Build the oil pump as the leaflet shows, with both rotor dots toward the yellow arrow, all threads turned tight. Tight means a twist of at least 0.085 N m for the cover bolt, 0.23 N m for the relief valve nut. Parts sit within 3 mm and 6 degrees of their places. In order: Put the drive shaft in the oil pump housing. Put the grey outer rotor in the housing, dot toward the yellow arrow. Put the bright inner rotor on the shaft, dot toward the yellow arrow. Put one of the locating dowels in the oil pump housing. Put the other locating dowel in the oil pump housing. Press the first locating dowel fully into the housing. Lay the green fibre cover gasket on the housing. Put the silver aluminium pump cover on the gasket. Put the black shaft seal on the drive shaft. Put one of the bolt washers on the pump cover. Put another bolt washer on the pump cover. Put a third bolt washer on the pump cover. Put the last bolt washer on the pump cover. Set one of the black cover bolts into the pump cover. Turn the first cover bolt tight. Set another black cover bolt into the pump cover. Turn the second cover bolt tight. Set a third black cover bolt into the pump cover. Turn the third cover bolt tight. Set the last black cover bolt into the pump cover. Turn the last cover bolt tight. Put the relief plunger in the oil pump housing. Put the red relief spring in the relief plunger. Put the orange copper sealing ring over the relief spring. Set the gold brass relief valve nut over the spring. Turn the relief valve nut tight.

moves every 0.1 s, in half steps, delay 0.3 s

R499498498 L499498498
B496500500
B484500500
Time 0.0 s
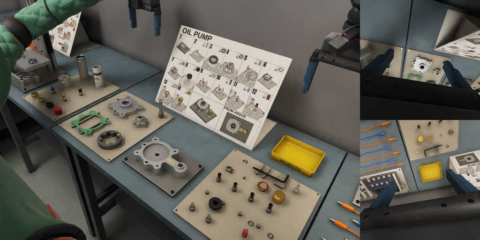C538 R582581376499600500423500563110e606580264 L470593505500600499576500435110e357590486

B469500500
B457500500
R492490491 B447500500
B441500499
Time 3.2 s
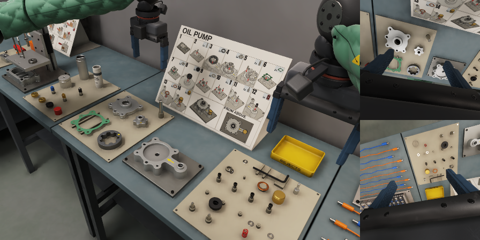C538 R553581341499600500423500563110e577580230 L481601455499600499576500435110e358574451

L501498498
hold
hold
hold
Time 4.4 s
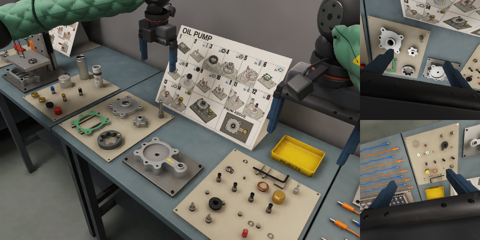C538 R553581341499600500423500563110e577580229 L484601453500600499576500435110e361574451

L496532501e506516502
L498546501501500498482e503522503
L498560499e503532505
L498566499500500500482e507538504
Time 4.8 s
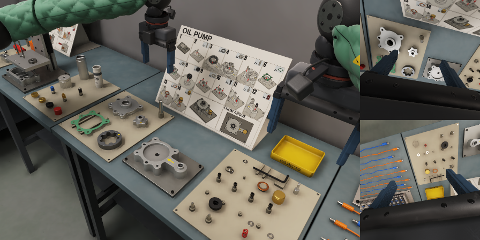C538 R553581341499600500423500563110e577580230 L484605453499600499576500435093e360575451

L498572499e507540504
L498570499500500500487e507540504
L499562498e505534504
L499554498500500500496
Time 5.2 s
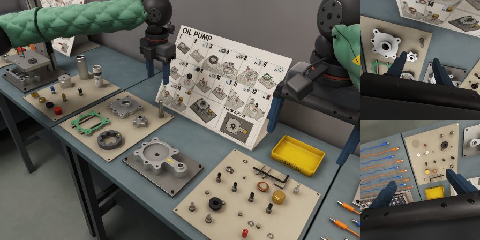C538 R553581341499600500423500563110e577581230 L484619453499600499576500435057e359581452

L500538500
L498526501
hold
hold
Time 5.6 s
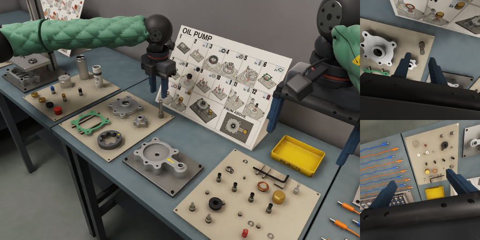C538 R553581341499600500423500563110e577580229 L484631453499600499576500435040e359586453

hold
L498498499
hold
hold
L498500499501500498503
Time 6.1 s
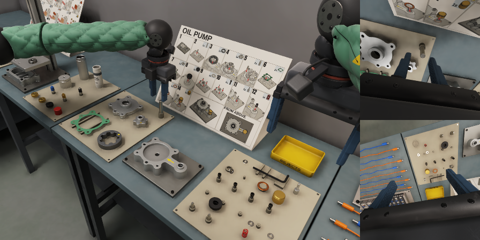C538 R553581341499600500423500563110e577580229 L484632453499600499576500435040e358587453

L501502498501500498493
L502508499
L507512498
L504518499
L502520499500500500492
L498520499
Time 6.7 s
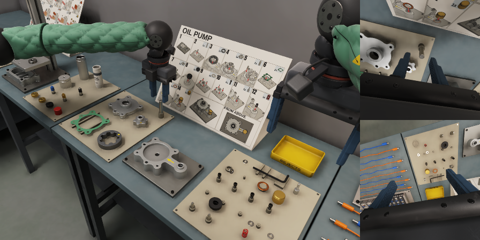C538 R553581341499600500423500563110e577580229 L485634453500600500576500435033e359588453

L498516499
L498512499
L498506499
L498502499
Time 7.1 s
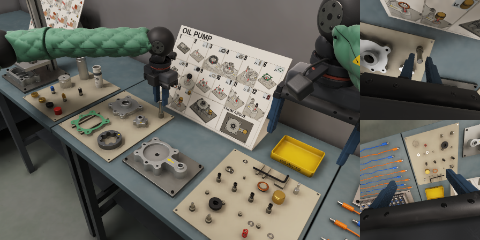C538 R553581341499600500423500563110e577580229 L486638453500600500576500435025e360591453

L498498499501500498492
hold
L496498499500500500492
L496498499500500500492
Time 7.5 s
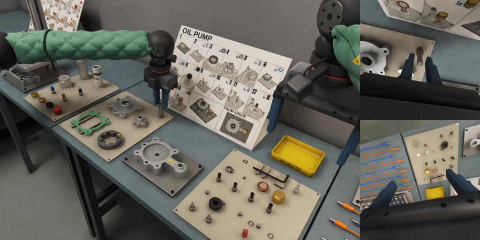C538 R553581341499600500423500563110e577580229 L486640453500600500576500435025e359591453

hold
hold
hold
L498498499500500500495
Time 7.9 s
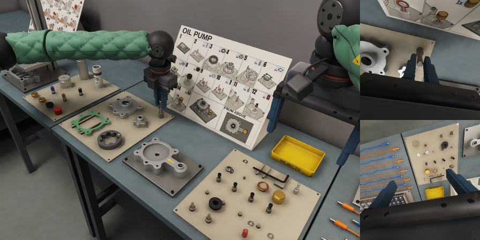C538 R553581341499600500423500563110e577580229 L486640453500600500576500435016e359591453

hold
hold
hold
hold
L498488499
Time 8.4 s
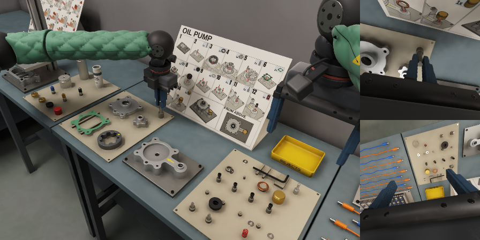C538 R553581341499600500423500563110e577580229 L486640453500600500576500435011e359591453

L498474499e509490498
L498452499e513480498
L497434497e513474498
L496424478
L496432455499498502500
L497452430
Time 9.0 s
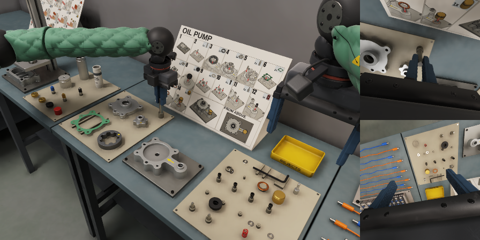C538 R553581341499600500423500564110e577580230 L486634453500600500576500435011e360587453

L497472416
L496482407e520494497
L496484407e520492497
L497482403e526492497
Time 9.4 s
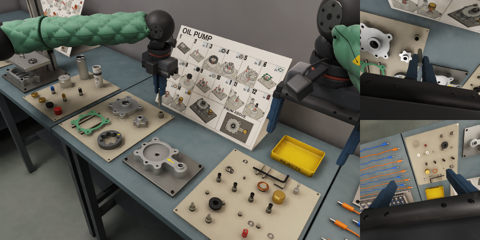C538 R553581341499600500423500563110e577580229 L486622442499600500577500436011e362583452

L499484404498500499500e530496496
L499486404e533496495
L498488408e535496495
L497484416
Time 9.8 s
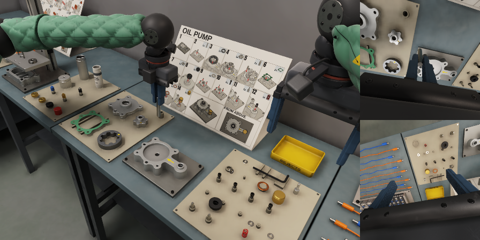C538 R553580341499600500423500563110e577580230 L486619423500600500577500436011e365579452

L498486427
L497490447
L499492468
L498494485
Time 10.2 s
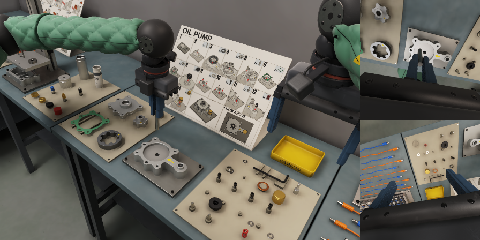C538 R553580341499600500423500563110e577580230 L486617405500600500577500436011e371577451

hold
hold
hold
L496502499
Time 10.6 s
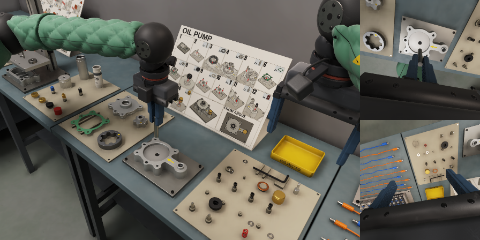C538 R553581341499600500423500563110e577580230 L486616399500600499576500436011e373577450

L496510499
L498522499
L499530502
L498540501501502498500
L498546501
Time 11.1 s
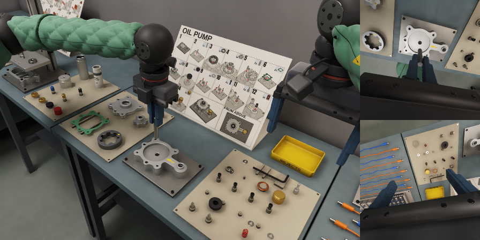C538 R553581341499600500423500563110e577580230 L486618399500600499577500436011e373578450

L496542499e504524501
L498536499e506518500
L496524499
L496512499
